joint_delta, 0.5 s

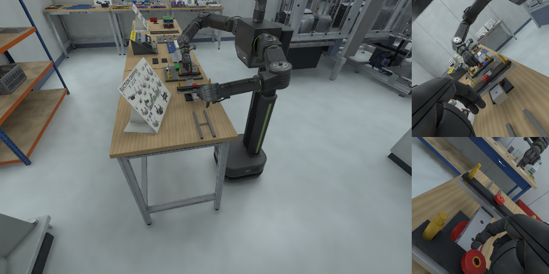R joints 96 56 -113 108 121 -46 -56, 445 -151 1012, -2 2 -100, 0 100 2, 20, tips 2 17 105, 22 60 106, 5 38 58, -9 35 52, -18 34 48. L joints 82 77 -91 82 147 -81 -95, 445 355 1070, 0 -34 -94, -1 94 -34, 52, tips 13 -7 105, 20 -71 106, 6 -72 105, -9 -34 55, -18 -33 50. Torso joints 806. Base. Camera 655 1177 1595, -19 -71 -67, -97 23 2

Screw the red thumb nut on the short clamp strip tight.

R500500500500500500500480t504516500i500484497m500500499r500500500l500500500 L500500500500500500500501t500500500i500500500m500500500r500500500l500500500 B500500500
